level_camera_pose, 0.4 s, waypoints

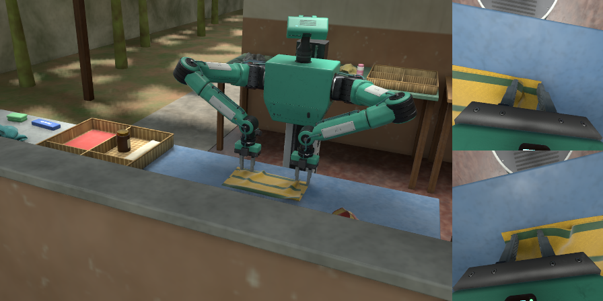R 116 888 1770, 0 100 0, 91 0 -41, 39. L 352 887 1664, 0 100 0, 91 0 -42, 39. Base. Camera 903, 1 41 91, 100 -2 0
R529722693500600500591500459039 L588722666500600500591500458039 B500500500

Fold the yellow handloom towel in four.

R527722693500600500591500459045 L590722665500600500591500458045
